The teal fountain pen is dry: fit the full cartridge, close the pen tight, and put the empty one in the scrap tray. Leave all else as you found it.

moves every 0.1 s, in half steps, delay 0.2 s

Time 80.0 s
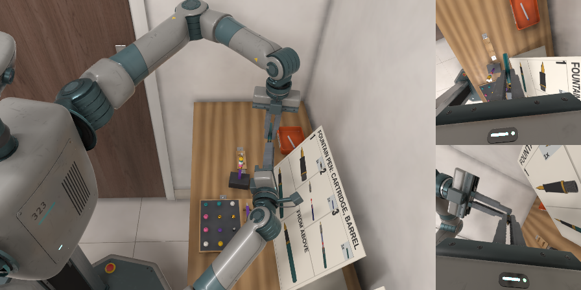C547 R541689422516500599527596495009e469711300 L542690434500600500599500483011e480622493

L501496496
L501492496
L497492495
L494492497
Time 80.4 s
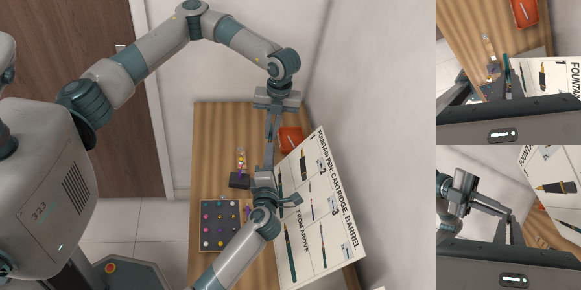C547 R541689422517500599527596495009e469710300 L542690434500600500599500483011e480622492

L492496497
L492498497
L494502497
L497504495
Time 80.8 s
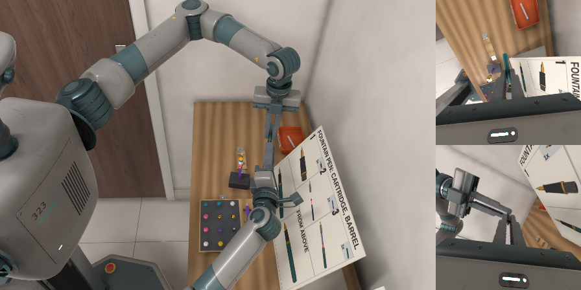C547 R541689422517500599527596495009e469711300 L542690434500600500599500483011e480622493

L501502496
L503498494
L503494494
L501492496
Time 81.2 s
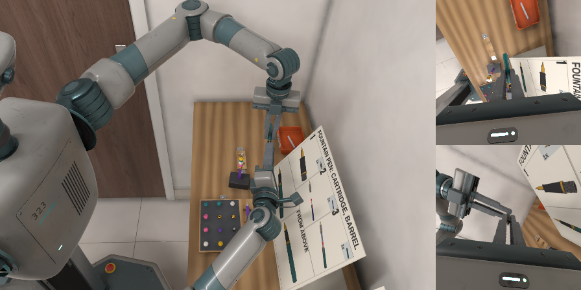C547 R541689422517500599527596495009e469710300 L542691434500600500599500483011e480623492

L496490497
L494490497
L490494496
L490500496
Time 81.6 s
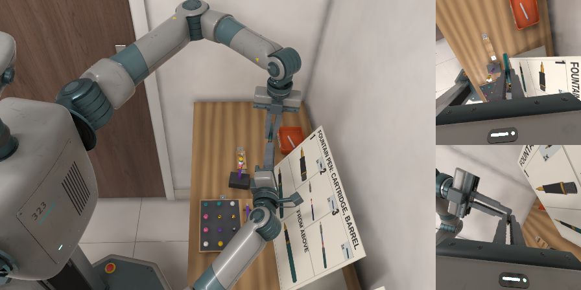C547 R541689422517500599527596495009e469711300 L542690434500600500599500483011e480622492

L494504497
L497506495
L503502496
L505498495
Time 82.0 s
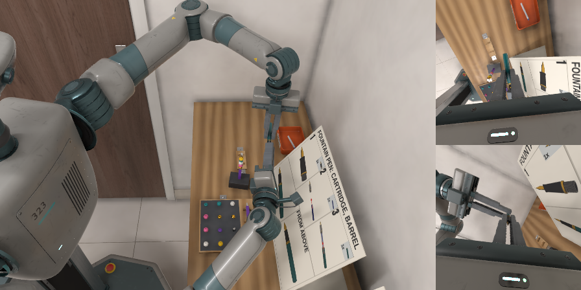C547 R541689422517500599527596495009e469711300 L542690434500600500599500483011e480623493

L505494495
L501490496
L496488497
L492490497
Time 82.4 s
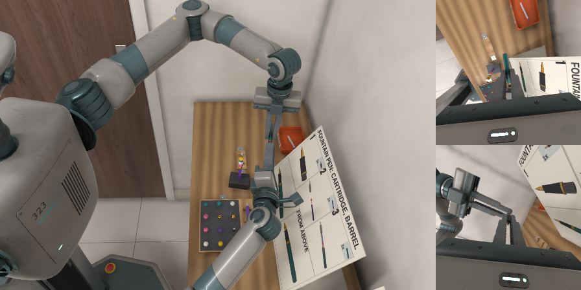C547 R541689422517500599527596495009e469711300 L542690434500600500599500483011e481623492

L492496497
L494500497
L496502497
L497500495
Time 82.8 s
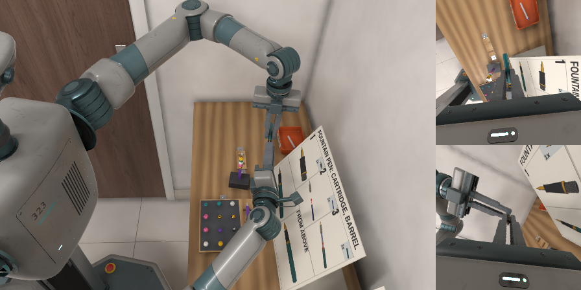C547 R541689423517500599527596495009e469710300 L542690433500600500599500483011e480623492

L497498493
L497498493
hold
hold
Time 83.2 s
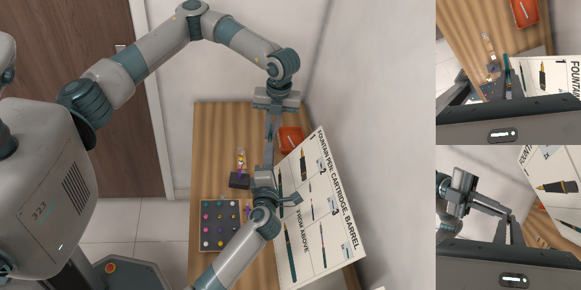C547 R541689422517500599527596495009e469710300 L542690433500600500599500483011e480623492

hold
R498496500507500546500
R498496500516500592500
R498496500521500627500e504494503
R498496502523500639500
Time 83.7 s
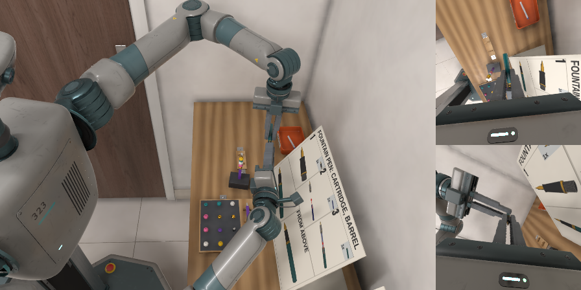C547 R541689422517501599516599497009e469710300 L542690433500600500599500483011e481623492

R498494502524500643500
R498494502524500645500
R498494502524500645500e504494501
R498492502524500645500
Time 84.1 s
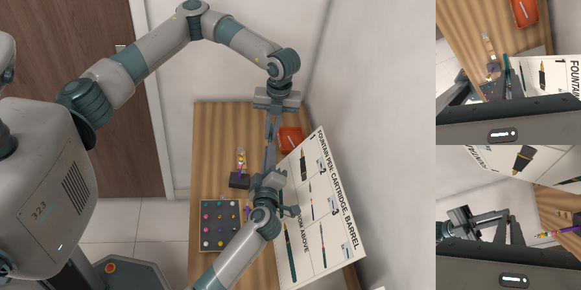C547 R541689422517501599442581509009e469710300 L542690433500600500599500483011e481622492

R498492500524502645500
R498492500524502645500
R498494500526502646500e504494501
R500494500526502646500
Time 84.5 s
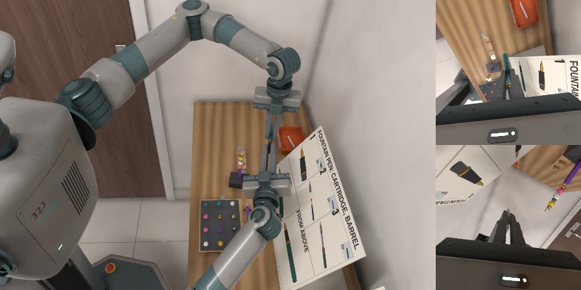C547 R541689422516501599402511516009e470709298 L542690433501600500599499484011e481622492

R500494500526502646500
R502494500524502645500
R502494500524502643500
R502494500524502643500e508494499
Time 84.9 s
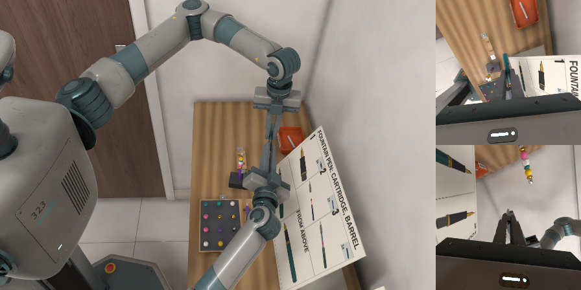C547 R541689423516501599427433513009e471709298 L542690433501600500599499484011e481622492

R502494500524502645500
R502494498524502645500
R502494498524502645500
R502496498524502645500e509490495
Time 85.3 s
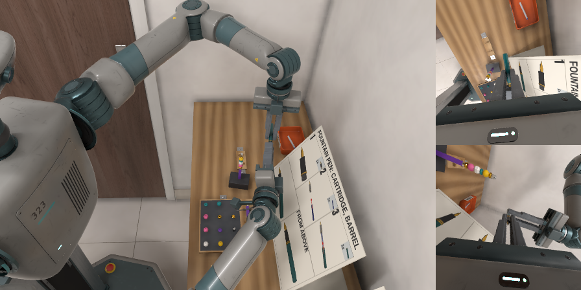C547 R540689423516501599499400501009e472708297 L542690433501600500599499484011e481622492

R502496500524502645500
R502498500524502645500
R502498500522502645500
R502498498522502645500
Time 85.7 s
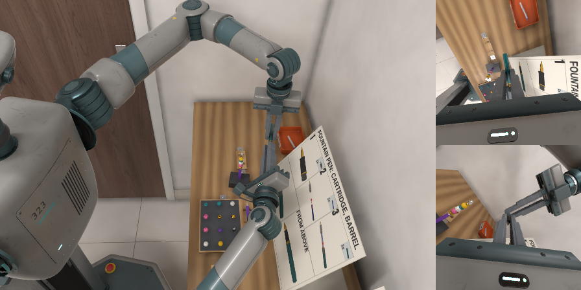C547 R541689423516500599573432489009e473707295 L542690433501600500599499484011e481622492

R500498498522502645500e516484488
R500498500521502639500
R500498500517502600500
R500498500509502556500
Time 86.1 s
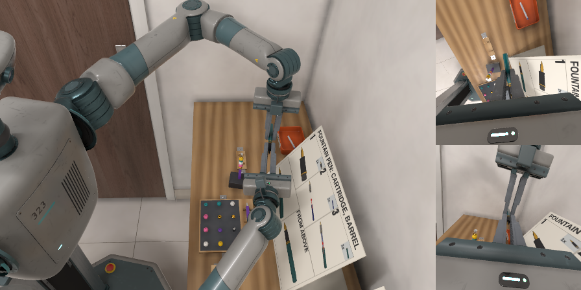C547 R541689423516500599598509484009e475705293 L542690433501600500599499484011e481622492

hold
hold
hold
hold
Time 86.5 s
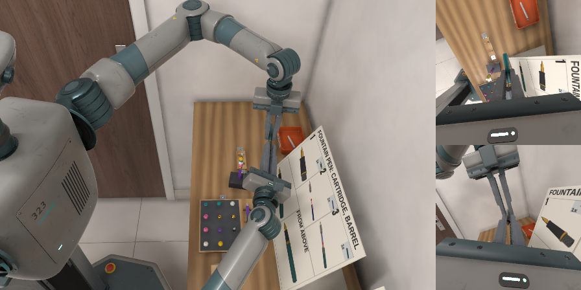C547 R541689423517500599589542485009e475704292 L542690433500600500599500483011e481622492

R498498500500500498514
R498498500498500490510
R498498500491500452500
R498498500486502409500
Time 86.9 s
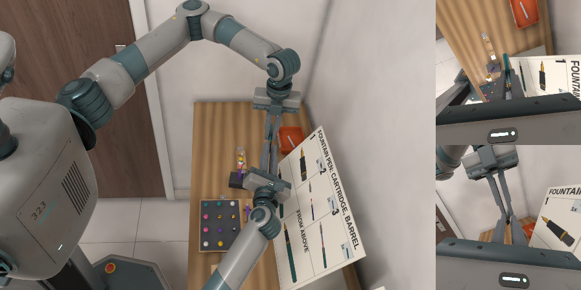C547 R541689423516500599590541485023e475704292 L542690433500600500599500483011e481622492

R496496497481500376500
R496496497477500361500e489510517
R496496497478500357500
R496498497478500357500
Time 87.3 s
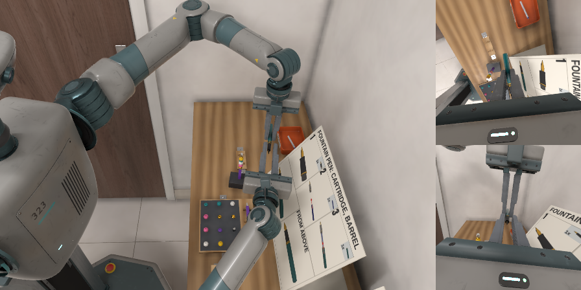C547 R541689423517500599597483484019e474706295 L542690433500600500599500483011e481622492

R496498497478500355500e492508515
R498498498476500355500
R498498500476500355500
R498498500476500355500
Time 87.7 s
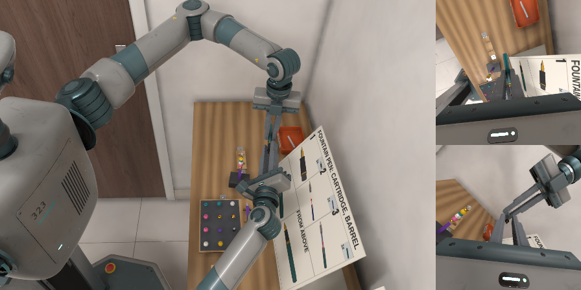C547 R541689423517500599561422490019e472707296 L542690433500600500599500483011e481622492

R498496498478500355500
R496496497478500355500e497502508
R496498497478500357500
R496498497476502357500
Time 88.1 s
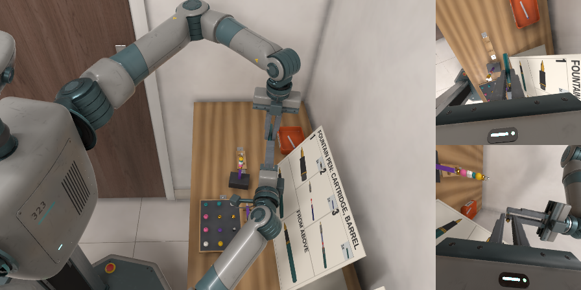C547 R541689423516500599474404504019e471709298 L542690433500600500599500483011e481622492

R498498498476502355500
R498496498476500355500
R498496498476500355500
R496498497478500355500
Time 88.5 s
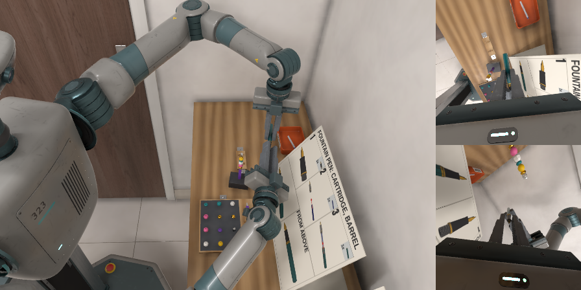C547 R541689423517500599412455515019e470709299 L542690433500600500599500483011e481622492

R496498499478500355500e499500504
R496498497478500355500
R498496498476500355500
R496498497476502357500
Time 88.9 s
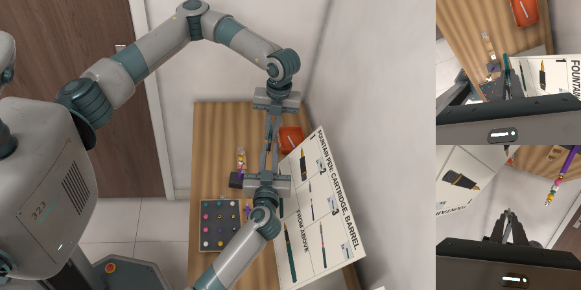C547 R541689423516500599408536515019e470710299 L542690433500600500599500483011e481622492

R496496499476502357500
R496498499478500355500
R498496498478500355500
R498498498479500363481
